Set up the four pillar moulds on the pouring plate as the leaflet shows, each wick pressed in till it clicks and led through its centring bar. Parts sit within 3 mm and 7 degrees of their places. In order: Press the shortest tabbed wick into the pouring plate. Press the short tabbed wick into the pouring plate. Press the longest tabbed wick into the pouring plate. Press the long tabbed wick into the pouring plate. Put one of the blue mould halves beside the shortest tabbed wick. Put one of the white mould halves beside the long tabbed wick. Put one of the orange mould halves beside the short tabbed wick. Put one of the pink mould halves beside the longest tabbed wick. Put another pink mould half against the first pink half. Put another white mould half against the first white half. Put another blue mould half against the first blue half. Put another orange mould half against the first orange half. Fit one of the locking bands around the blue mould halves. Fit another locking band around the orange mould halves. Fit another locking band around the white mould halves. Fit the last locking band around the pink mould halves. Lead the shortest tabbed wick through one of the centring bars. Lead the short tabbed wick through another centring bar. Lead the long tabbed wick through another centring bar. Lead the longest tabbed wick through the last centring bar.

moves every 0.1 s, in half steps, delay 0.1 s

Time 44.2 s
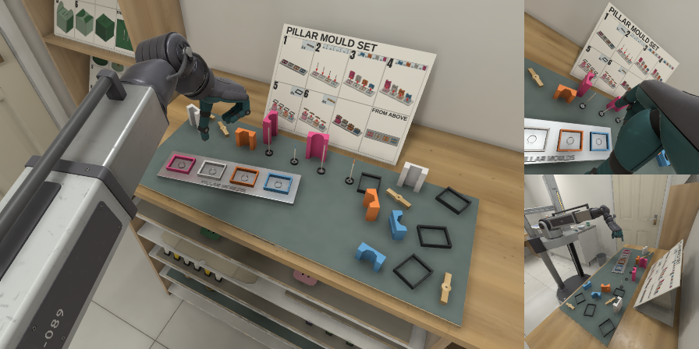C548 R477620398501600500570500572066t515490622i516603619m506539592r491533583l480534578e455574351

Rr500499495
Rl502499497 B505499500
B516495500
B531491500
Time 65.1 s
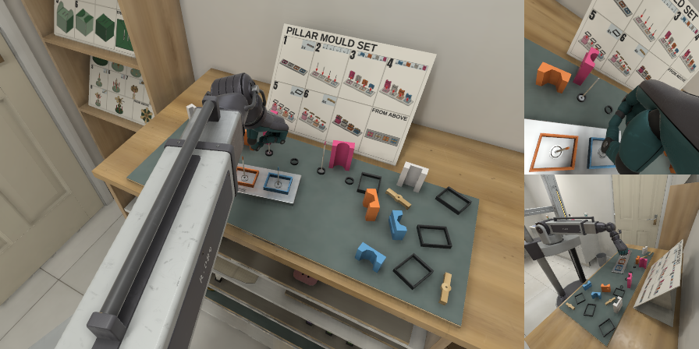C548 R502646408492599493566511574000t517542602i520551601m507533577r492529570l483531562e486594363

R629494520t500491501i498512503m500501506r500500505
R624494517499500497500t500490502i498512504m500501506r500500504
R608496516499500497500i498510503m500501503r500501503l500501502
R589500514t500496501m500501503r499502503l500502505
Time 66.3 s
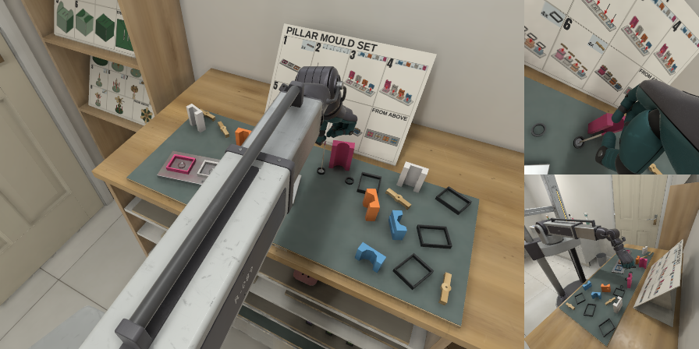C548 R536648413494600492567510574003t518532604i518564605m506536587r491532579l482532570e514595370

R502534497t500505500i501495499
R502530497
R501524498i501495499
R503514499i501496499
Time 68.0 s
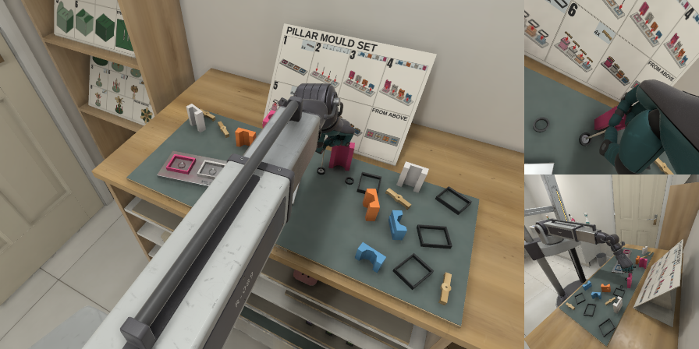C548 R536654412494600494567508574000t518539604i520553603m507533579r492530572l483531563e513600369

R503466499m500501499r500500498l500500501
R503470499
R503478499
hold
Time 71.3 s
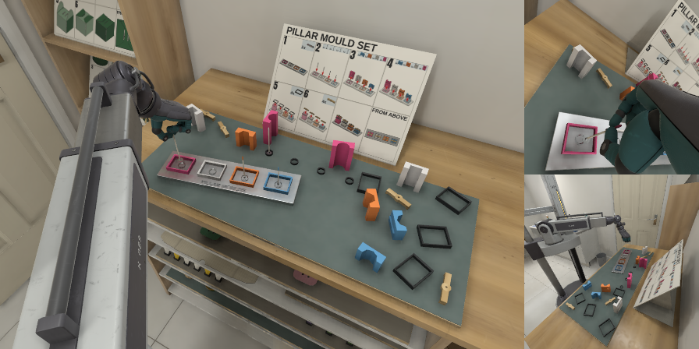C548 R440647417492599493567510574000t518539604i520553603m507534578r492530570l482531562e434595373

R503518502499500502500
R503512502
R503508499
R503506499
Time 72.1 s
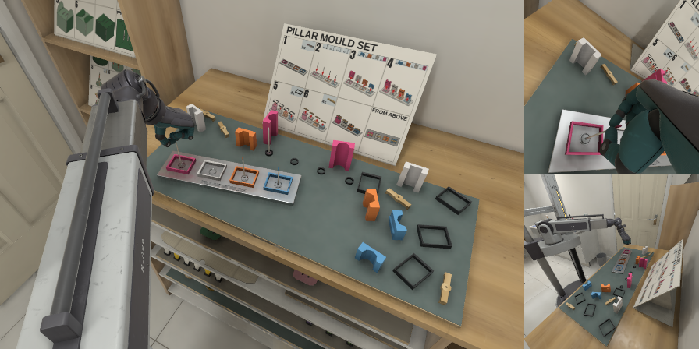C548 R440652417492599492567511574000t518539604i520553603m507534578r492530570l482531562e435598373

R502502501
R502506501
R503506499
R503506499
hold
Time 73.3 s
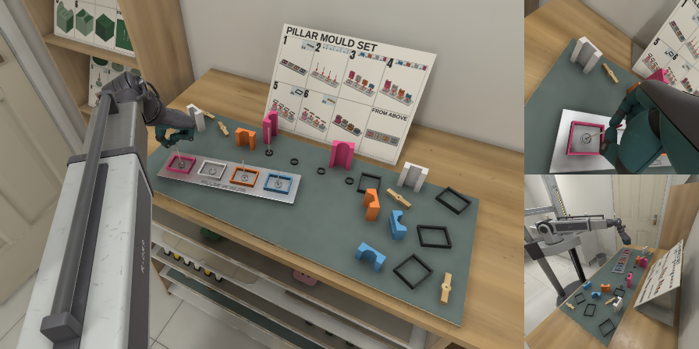C548 R440653417492599492567511574000t518539604i520553602m507534577r492530570l482531562e434598373

R504480500t500502499m500500502r500500501l501500502
R504470500
R504466500m500500502l501500502
R502474501l501500502
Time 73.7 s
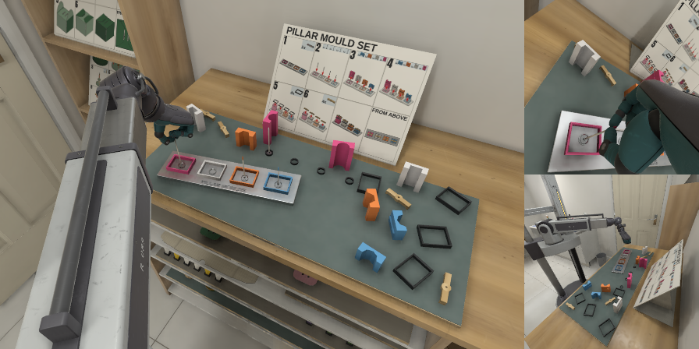C548 R440648417492599492567511574000t518539604i520553603m507534579r492530571l483531563e435594373

R502488501
R502500501r500501500
R503502499m500501501
hold
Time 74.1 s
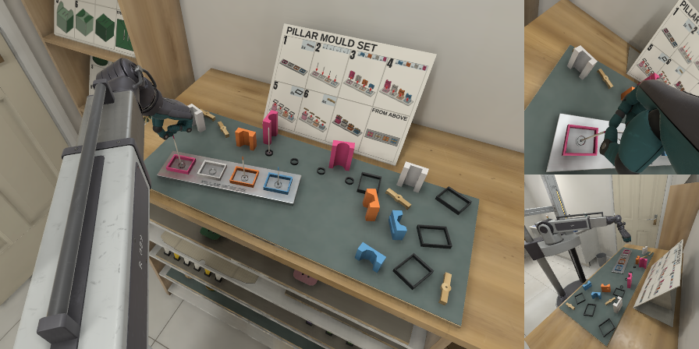C548 R440646417492599492567511574000t518540603i520552602m507534580r492530572l483531564e435593373

Rl500501501
R508490502500504500500t500507496i501494496r500499500
R519476504500512500500t502515490i503487490m500499499r500499498l501500500
R545472510500530500500t504522482i505481482m500499496r500499496l501500497
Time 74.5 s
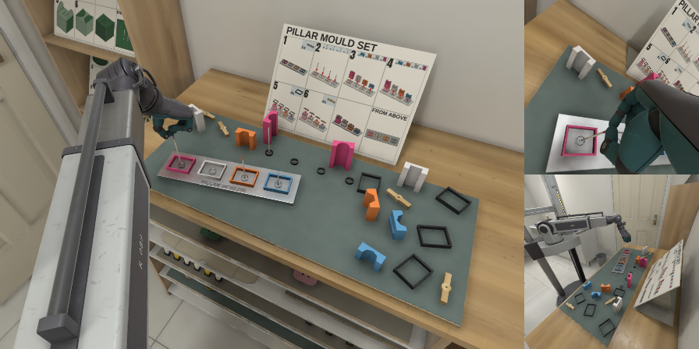C548 R441644417491599493569511571000t517542603i521551601m507534580r492530573l482531565e435592374

R582482517501554498500t504523481l501500496
R608498525501570498500t504520485i504484485l501500498
R619510526499576497500t502509495i501494494m500501503r500500503l500500502
R623516526499578497500t501496500i499508501m500502505r499502505l500499506
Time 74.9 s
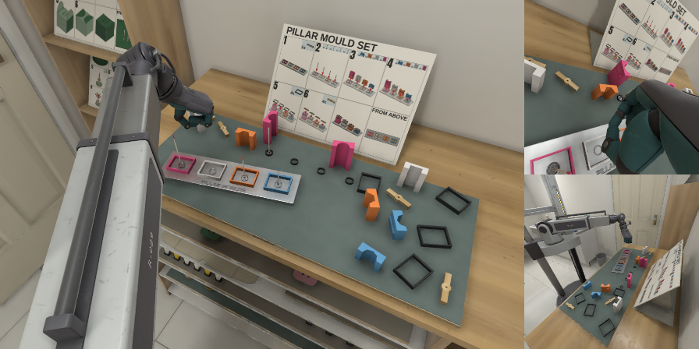C548 R460643422490599497593511534000t517542602i520551601m507534578r492530570l483531562e445590385

R623518526499576497500t500490502i498513504m499503508r499502505l500500506
R620516527499574497500i498511504m499502507r500501503l500500505
R619516526498570499500r500500502
R609516523498562499500i499502500r500500502l500501502
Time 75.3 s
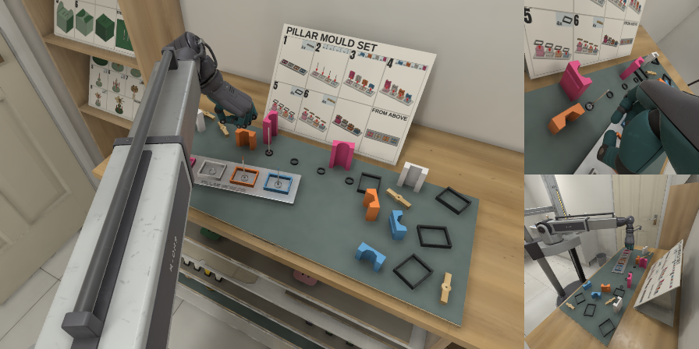C548 R485646428490599502598510482002t517533604i519563605m506536586r492531576l482531568e462594402

R592518520499550497500t500499500
R567518515499536497500r500500501l500501501
R542518508500522500500l500501502
R521514503500512500500
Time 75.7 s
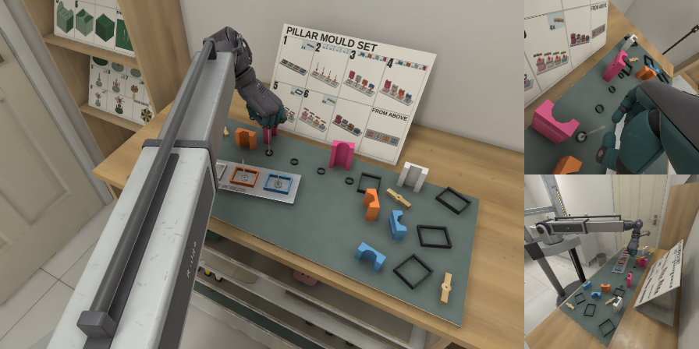C548 R499650431491600505589510456003t517532604i518563604m506536587r492531578l482532569e476597412

hold
hold
hold
R501514498
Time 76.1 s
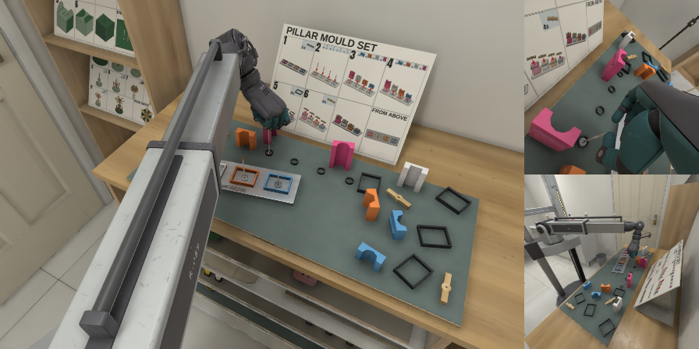C548 R500651431492600505588509454003t517532604i518563604m506536587r492531578l482532570e476598413

R499528495498500499500t500502500i500499500
R498534496t500505500i501496500
R501530498
R503522499i500495499
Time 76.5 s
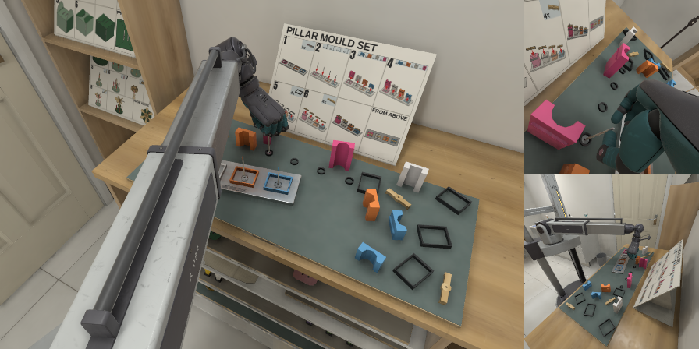C548 R500657431492600504588508454000t517536604i519560604m506536587r492531578l482532570e476603413

R503514499t500502500i500495499
Ri501495499
R503502499t500502500i501495499
Rt500503500
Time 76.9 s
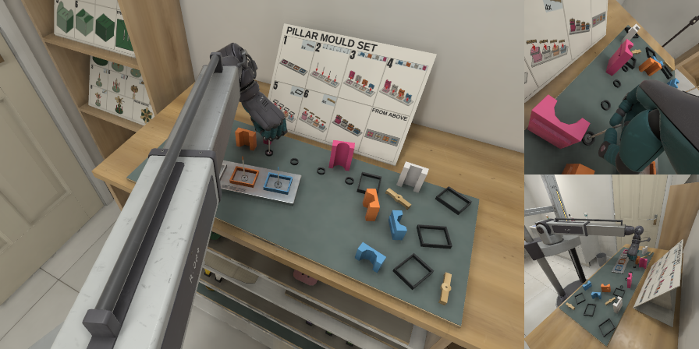C548 R500659431492600504588509454000t517538604i520555603m506536587r492531578l482532570e476605413

Rt500502500i500499500
Rt500501498i500498498m500499499r500500498l501500499
Rt501501498m501498496r500499496l501500497
Rt501502498i501496497l501499496
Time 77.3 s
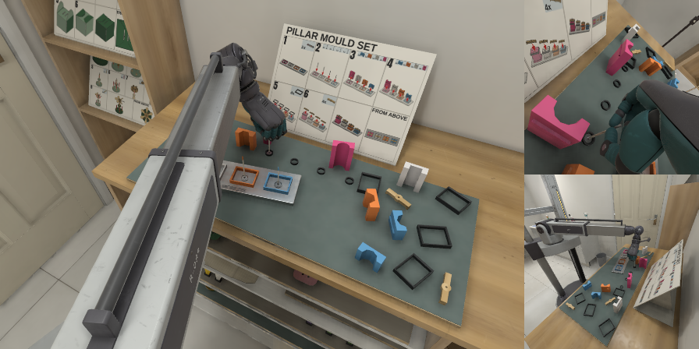C548 R500659431492600504588509454000t517539604i520554603m506535585r492531577l482532569e476605413

Rm500498496r500499496l501499496
Ri500497499m500498496r500499496l501499496
Rt500503499m500499496r500499496l501500497
R503492499i500498499r500499496
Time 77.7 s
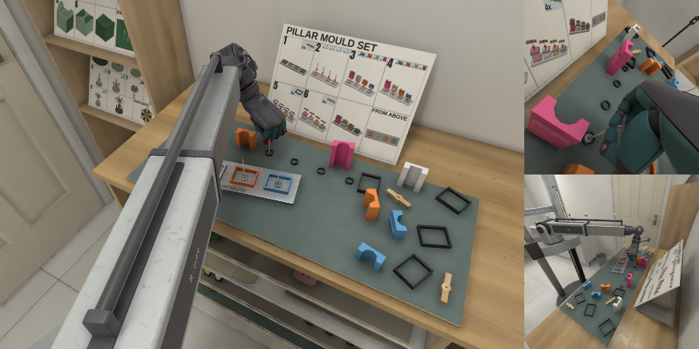C548 R500659431492600504588509454000t518539604i520552602m507533580r492530572l483531564e476605413

R503484499t500502499m500500498
R503472499r500500498
R502466501
R500468500
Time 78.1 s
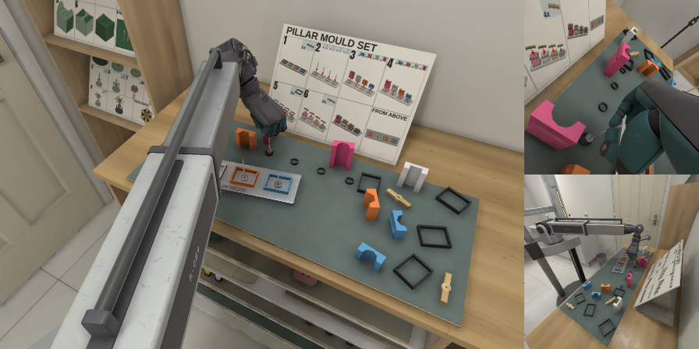C548 R500654431492600504588509454000t517539604i520552602m507533578r492530571l483531563e476601413

R501478498
R503488499
hold
hold
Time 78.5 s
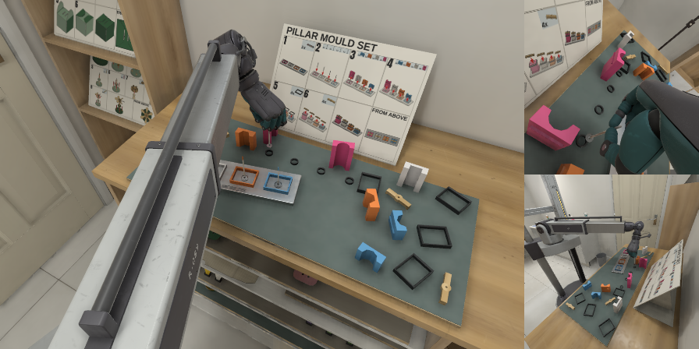C548 R500651431492600504588509454000t517539604i520552602m507533578r492530570l483531563e476598413

hold
R481498489
R458494476502500501500
R427490458
R405490448501500503500
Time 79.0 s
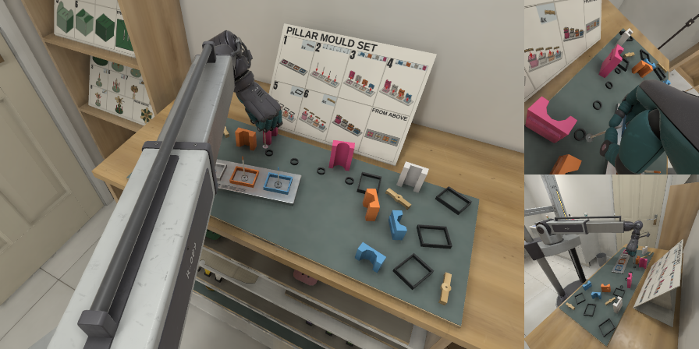C548 R494650427492600505588509454000t517539604i520552602m507533578r492530570l483531563e468597408

R392490443502498504500
R392490443
R405492448
R421496457
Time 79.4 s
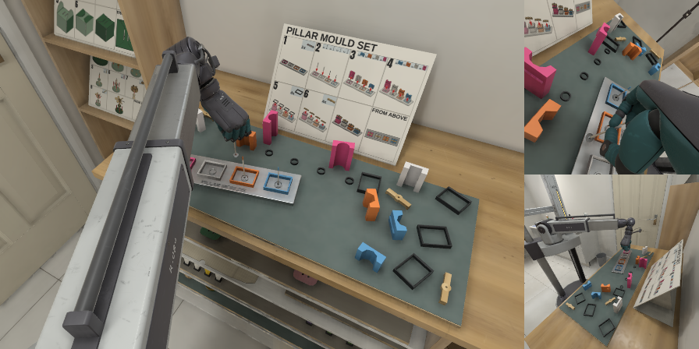C548 R471648416491599506588511455000t517539604i520552602m507533578r492530570l483531563e450595396

R448506470501500503500t500503498
R470512483t501504498m500500499r500500498
hold
R498502499i500498499
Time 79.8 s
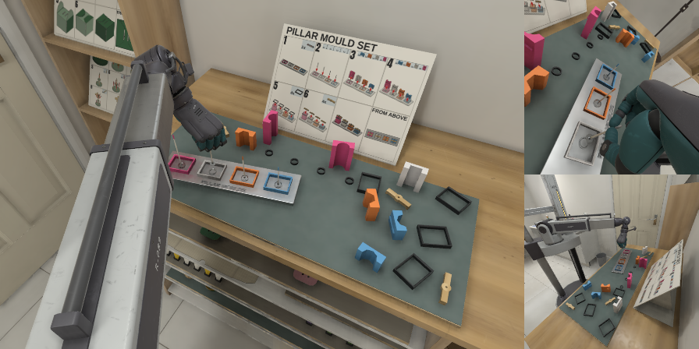C548 R461650410491599507588512455000t517539603i520552602m507533578r492530570l483531563e444596391

Rt500503499
Rr500500499
R503502499
R502510501498500499500
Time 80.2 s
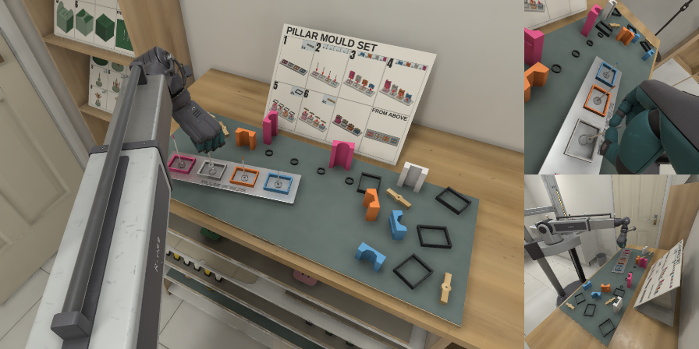C548 R461650410490599507588512455000t517539604i520553603m507533578r492530570l483531562e444596391

R501520503
R501522503
R502518501
R503514499
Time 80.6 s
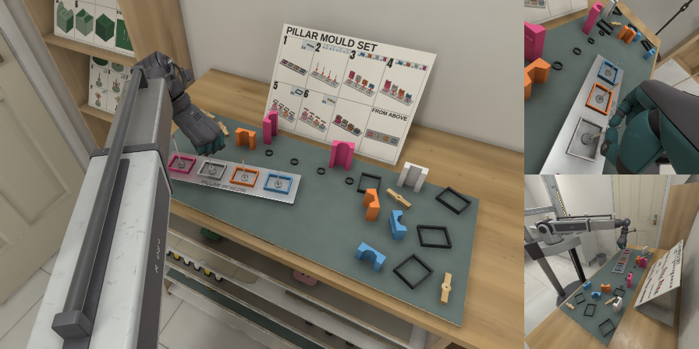C548 R461654411491599506588511455000t517539604i520553603m507533578r492530570l483531562e443600392

R503510499
R502508501
R502506501
hold
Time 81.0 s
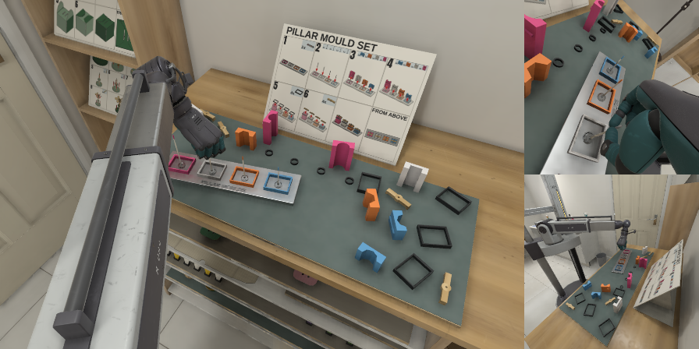C548 R461656411491599506588511455000t517539604i520553603m507533578r492530570l483531562e443602392

hold
hold
R504502500
R504506500
R503508499
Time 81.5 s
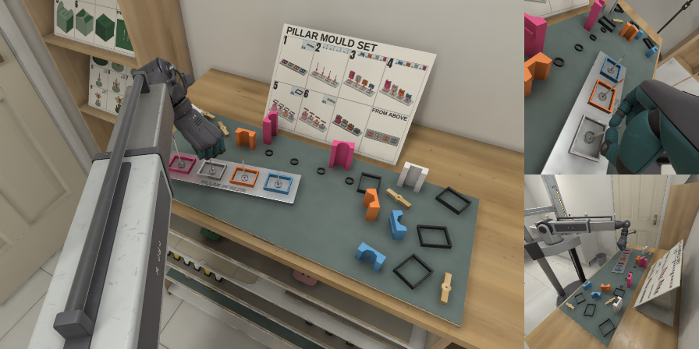C548 R461656411491599506588511455000t517539604i520552602m507533578r492530570l483531562e443602392

hold
R502506501
hold
R503504499
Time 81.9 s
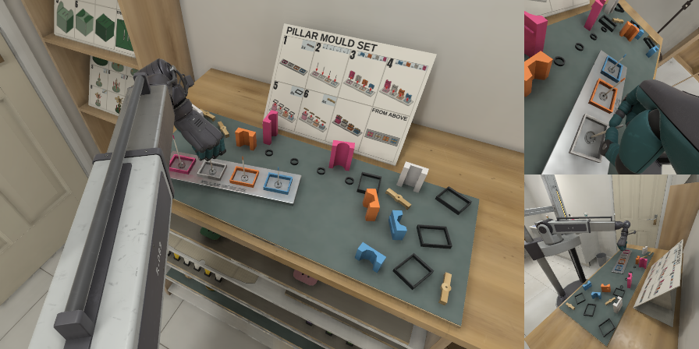C548 R461657411491599506588511455000t517539603i520552602m507533578r492530570l483531562e443603392

Rt501503499
R503502499t501503498r499500498
R503498499i500499500
R503494499t501502499r500500499
R501488498m500500501
R503480499r500500501l501500502
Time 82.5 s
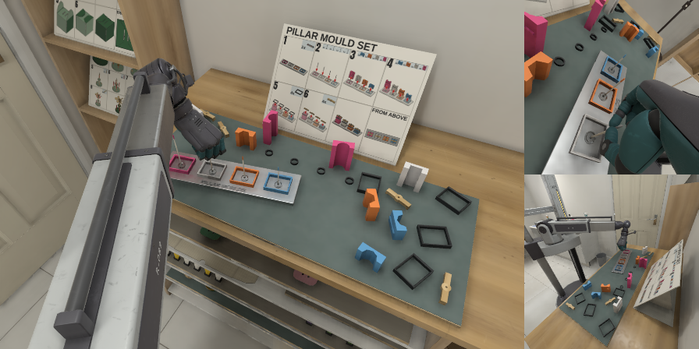C548 R461656411491599506588511455000t518539603i520553603m507533578r492530570l483531562e443602392

R503470499m500500502
R503464499
R503476499m500501501l500501502
Rt499501500m500501501
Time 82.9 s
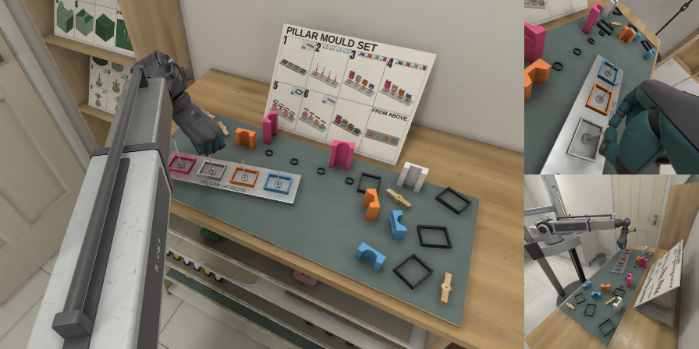C548 R461651411491599506588511455000t518540603i520552602m507533579r492530571l483531564e443597392

Ri500499499r499500500
hold
R503496499t500503499i500497498m500500501r500500501l501500502
R514482496498494499500t501510494i502492494r500500499l501500501
R531470490498482499500t503518487i504485487m500499498r500500497l501500499
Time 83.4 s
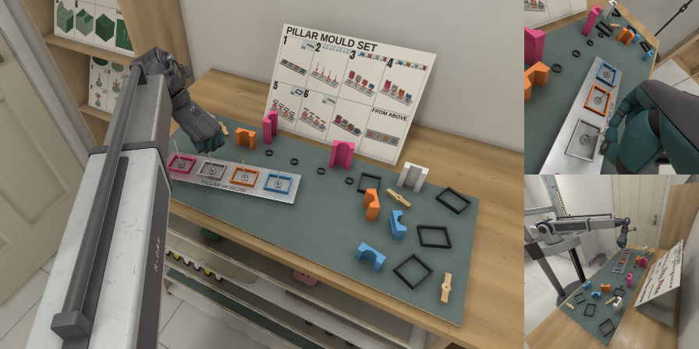C548 R461650411491599506589511455000t517540603i520552602m507534580r492530573l482531565e444596392

R567476476499460497500t504523481i505481481m500499496r500499496l501500497
R598490461499440497500t504522482i505482482m500499496r500499496l502500496
R617504452499430497500m500499496r500499496l501500496
R623510450499426497500m500499496r500499496l501500496
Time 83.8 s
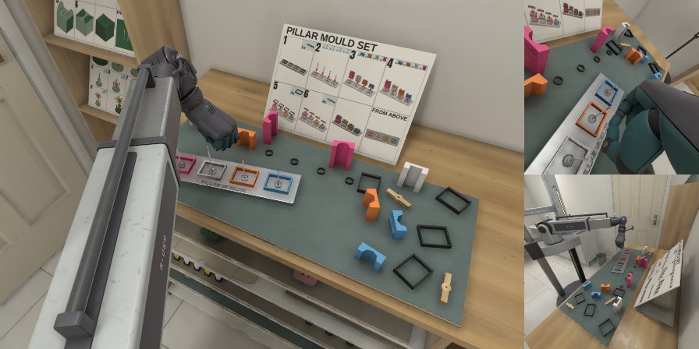C548 R476646405491600502599509485000t517543602i520551601m507533577r492529570l483531562e457594376

R623514450500428496500m500499496r500499496
R624514451501430494500m500500496r500500496l501500498
R624516451503432495500m500500497
R623514450502436497500m500500497
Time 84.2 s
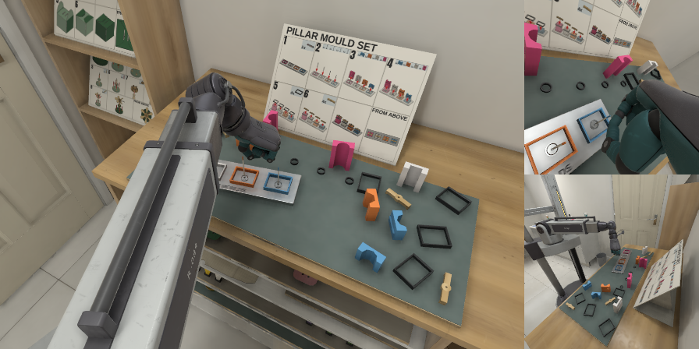C548 R501649395494600497593507535000t517543602i520551601m507532572r492528565l483531558e480596355

R625514449502438497500r500500498
R625514449504438498500
R625516449504440498500
R625514449505444496500
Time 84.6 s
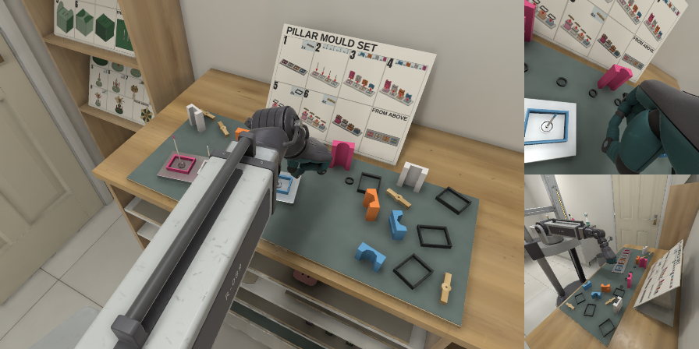C548 R526652385497600496568505573000t517543602i520551601m507532570r492528565l483531557e505599339

R624514451504446498500
R623514450504448498500
R623516450504450498500
R618516450504454498500
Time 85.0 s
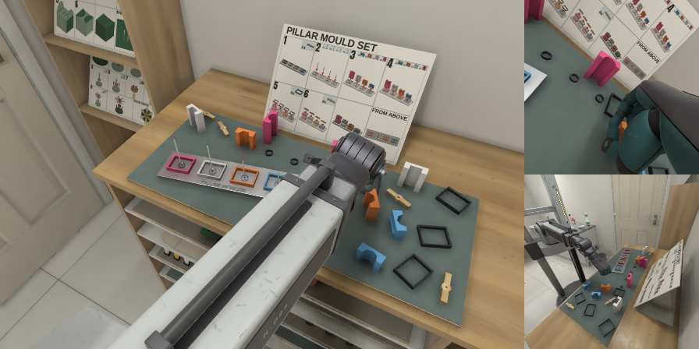C548 R551655375499600498536502593000t517543602i520551601m507532570r492528565l483531557e533602328

R602514459503462499500
R582514466500468500500
R555518476500478500500
R533520487500488500500
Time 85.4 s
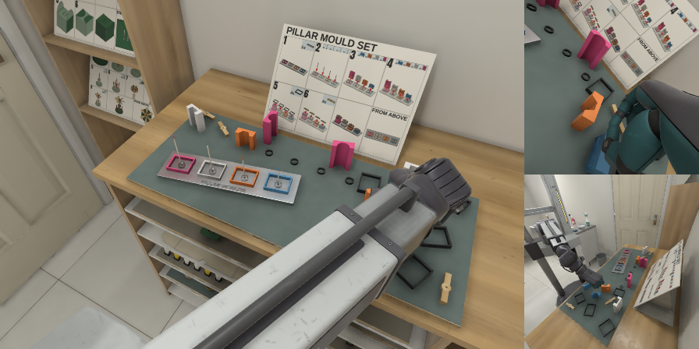C548 R571658367500600499510501599000t517543602i520551601m507532570r492528565l483531557e554605323

R515512495
hold
hold
hold
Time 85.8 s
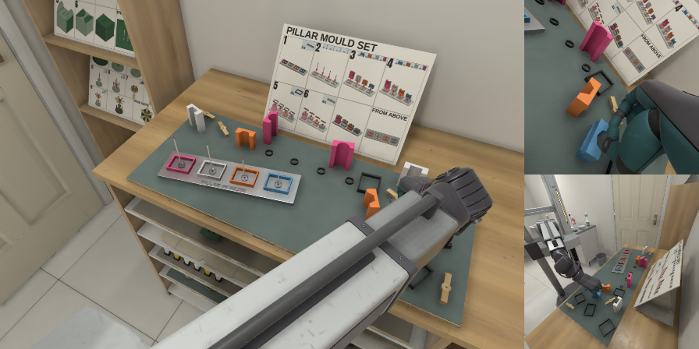C548 R573660365500600499507501600000t517543602i520551601m507532570r492528565l483531557e556607322

Rt504520485i504483487m500500501
Rt503510499i500493503m499502512
Rt502489516i499519519m498518538r499500502l500500502
Rt494462519i501543518m497547550r499502506
Rt497451514i502545511m499565539r499501508l500500509
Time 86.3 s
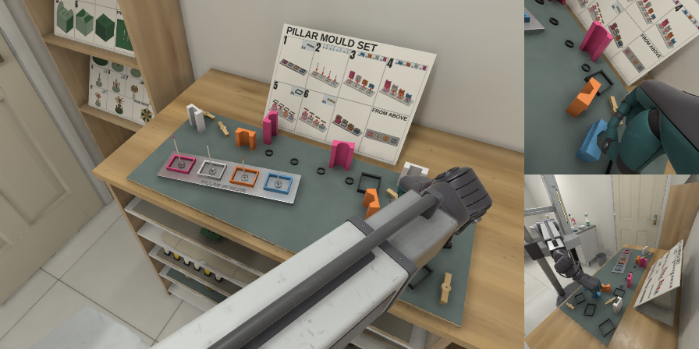C548 R573660365500600499507501600000t518538613i518559615m505540596r492528566l483531558e556607322

Rt499461504i504528501m501555516l499501511
Rt502480499i504516497r500501503
Rt502492499m501512499r500501503l500502505
Rr500501503
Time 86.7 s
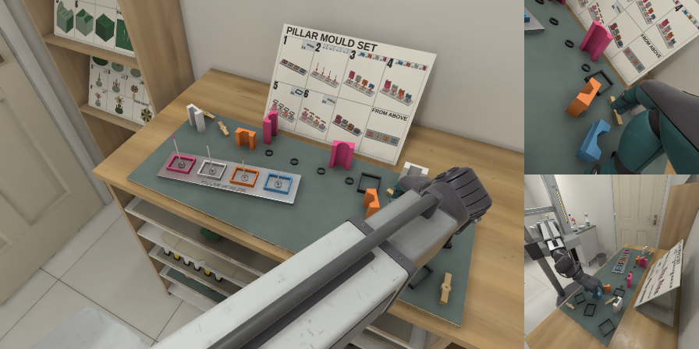C548 R573660365500600499507501600093t516492622i523600620m506602623r492530574l481531568e556607322

R503504499t499502500i501498501m500496500r500501503l501501503
R503508499503498499500t499507500i500494502m500491500
R503510499t499510500i500491503m500489500
R503510499t500510500i500490503m501489500
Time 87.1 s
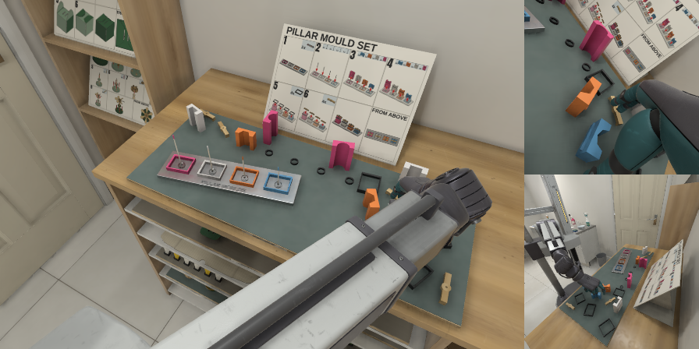C548 R574661365501600500506499600088t515495623i524598621m506598623r492531578l482532570e556608322

R503510499t500509499i500495501m501496499
R503510499500498500500t500503500i500495501m500496500
R503510499t500503500m500498500
R502510501t500501500
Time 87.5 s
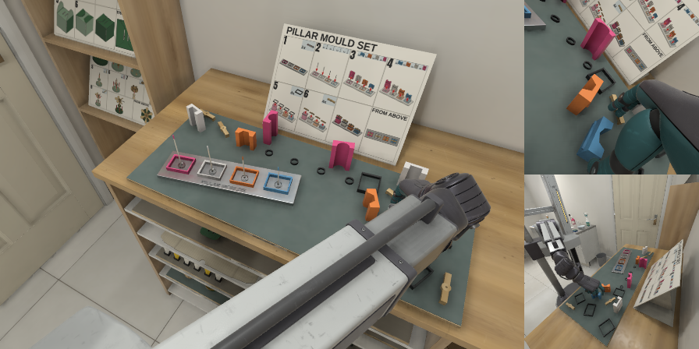C548 R574663365501600501505499600072t515504622i524590623m506590623r492531578l482532571e556610322

R500510500t500508500i500496501m500496500r500499497l501500498
R500508500t500501500i500501500m500500499r499500500l500501500
R503508499t500503500i500499500m500498500l501500500
R503510499502500501500t500497500i500502500m500502500r500500501l500500501
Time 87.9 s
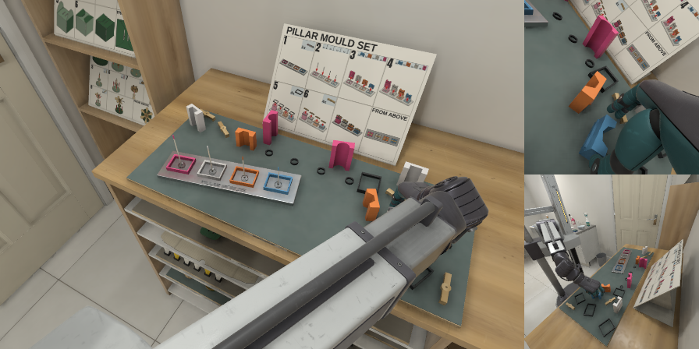C548 R574665365501600501505499600065t515508622i524588623m506588623r491531577l482532570e556611322

R503510499t500501500i500499500m500496500
R502510501t500504500i500496500m500493500
R502510501t500509500i500492500m500489500
R500510500t500511500i500490500m500495500
